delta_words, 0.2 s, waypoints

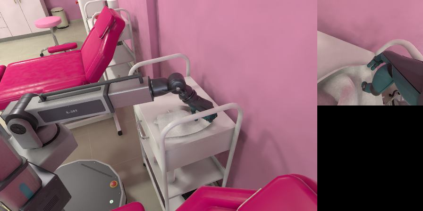R 156 657 692, 2 100 1, 99 -2 -12, 46, tips 15 17 122, 24 78 123, 6 78 123, -9 31 78, -18 32 70. Camera 1453, -4 63 77, 100 7 0

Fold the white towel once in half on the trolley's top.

R right 2 down 14 ccw 1 open 1t500500500m500500499r500500500l500500500
